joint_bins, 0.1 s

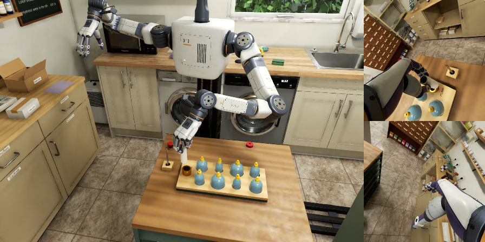R joints 73 101 -37 124 -83 85 -153, 379 -419 433, 0 0 -100, 100 0 0, 96, tips 15 -12 123, 21 106 124, 4 106 125, -13 107 122, -28 104 102. L joints 44 37 -49 111 40 -77 29, 552 122 146, 0 0 -100, -91 42 0, 19, tips 15 -30 124, 24 -65 125, 6 -64 125, -10 -42 57, -22 -41 52. Torso joints 841. Base. Camera 1286 469 818, -75 -36 -55, -42 91 -2

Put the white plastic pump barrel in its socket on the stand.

128 128 128 128 128 128 128 255 128 128 128 128 128 128 128 128 128 128 128 128 128 128 128 127 130 129 125 130 131 125 13 128 128 128 128 128 128 128 128 128 128 128 128 128 128 128 128 128 128 128
